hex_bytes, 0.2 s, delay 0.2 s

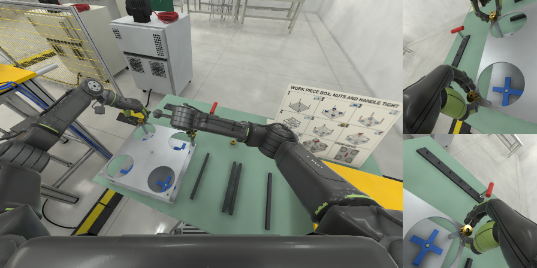R -40 481 386, -1 100 -1, 29 1 96, 24, tips 16 28 124, 24 66 125, 6 67 125, -9 41 61, -21 39 55. L -302 482 463, 2 100 1, -92 2 -39, 25, tips 16 -28 124, 24 -67 125, 6 -69 126, -10 -40 62, -21 -39 55. Base. Head 0 52. Camera 592, 0 79 62, 100 0 0

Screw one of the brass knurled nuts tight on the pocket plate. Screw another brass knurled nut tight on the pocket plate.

7F47FE7FE7ED80235DBBF7FE7F18028008008008008008008048018237FC8008198127F87F780280740BBD47FB8138028017EF8008008008008028048137FE80080D800800800800800
